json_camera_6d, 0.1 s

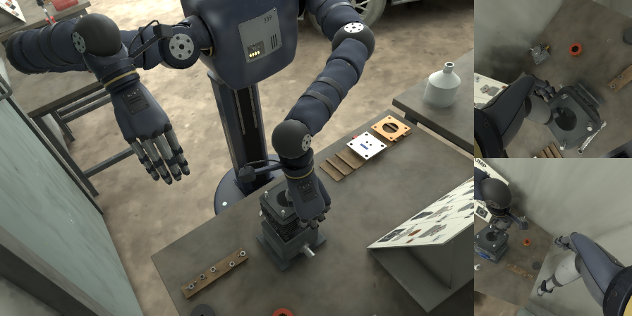R -125 -12 650, 16 65 74, 52 58 -63, 96, tips 15 -12 123, 21 106 124, 4 106 125, -13 107 122, -28 104 102. L 140 121 815, 4 31 95, -43 -85 29, 25, tips 21 -30 124, 22 -71 126, 4 -69 127, -13 -63 121, -27 -63 109. Base. Camera 894, -16 -66 -74
{"right": {"position": [-0.125, -0.012, 0.650], "rotation": [0.842, -0.482, 0.243, 0.516, 0.583, -0.628], "gripper": 0.096, "thumb": [0.015, -0.012, 0.123], "index": [0.021, 0.106, 0.124], "middle": [0.004, 0.106, 0.125], "ring": [-0.013, 0.107, 0.122], "little": [-0.028, 0.104, 0.102]}, "left": {"position": [0.140, 0.121, 0.815], "rotation": [-0.903, 0.418, -0.100, -0.428, -0.854, 0.295], "gripper": 0.025, "thumb": [0.021, -0.030, 0.124], "index": [0.022, -0.071, 0.126], "middle": [0.004, -0.069, 0.127], "ring": [-0.013, -0.063, 0.121], "little": [-0.027, -0.063, 0.109]}, "base": [0.000, 0.000, 0.000]}

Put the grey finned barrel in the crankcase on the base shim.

{"right": {"position": [-0.126, -0.015, 0.651], "rotation": [0.842, -0.481, 0.244, 0.515, 0.582, -0.629], "gripper": 0.096, "thumb": [0.015, -0.012, 0.123], "index": [0.021, 0.106, 0.124], "middle": [0.004, 0.106, 0.125], "ring": [-0.013, 0.107, 0.122], "little": [-0.028, 0.104, 0.102]}, "left": {"position": [0.140, 0.117, 0.813], "rotation": [-0.904, 0.415, -0.105, -0.427, -0.861, 0.277], "gripper": 0.010, "thumb": [0.020, -0.070, 0.103], "index": [0.020, -0.043, 0.117], "middle": [0.005, -0.053, 0.120], "ring": [-0.012, -0.058, 0.119], "little": [-0.027, -0.063, 0.109]}, "base": [0.000, 0.000, 0.000]}
